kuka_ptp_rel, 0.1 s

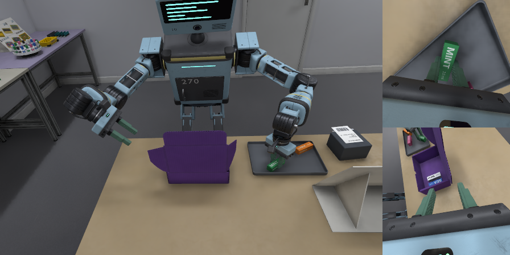R joints 101 26 -24 56 85 -105 -55, 654 -237 250, 9 73 -68, 99 -16 -5, 49. L joints 100 47 -76 83 78 -90 -18, 574 327 25, 0 0 -100, -79 -61 0, 25. Torso joints 395. Base. Camera 1321 47 782, -80 -8 -60, -5 100 -6

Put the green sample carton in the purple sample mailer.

R: PTP_REL {A1 -0.06, A2 0.07, A3 0.05, A4 0.12, A5 0.05, A6 -0.02, A7 0.04}
L: PTP_REL {A1 1.34, A2 0.00, A3 0.74, A4 0.86, A5 0.68, A6 -1.97, A7 1.21}
L: GRIP(19.2)
